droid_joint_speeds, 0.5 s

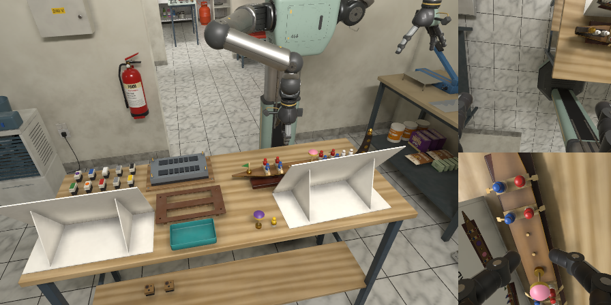R joints 93 41 -109 109 -73 -3 -11, 476 -198 200, 1 0 -100, -98 20 -1, 29, tips 0 -24 145, 23 101 131, 0 23 147, -23 100 132. L joints -7 142 18 121 -61 45 -125, 414 348 496, 0 -1 -100, 0 -100 1, 126, tips 0 76 145, 23 -102 129, 0 -74 147, -23 -102 129. Torso joints 911. Base. Camera 1416 -605 850, -80 15 -58, 20 98 -3

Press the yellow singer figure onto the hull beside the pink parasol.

[0.01, -0.01, 0.01, 0.05, -0.02, -0.02, 0.06, 0.76, 0.000, 0.000, 0.000, 0.000, 0.002, -0.002, 0.000, 0.000, 0.000, 0.000, 0.000, 0.000, 0.06, -0.04, -0.04, 0.03, -0.02, -0.01, -0.03, 0.00, 0.000, 0.000, 0.000, 0.000, 0.000, 0.000, 0.000, 0.000, 0.000, 0.000, 0.000, 0.000, 0.000, 0.173, -0.196, 0.002]
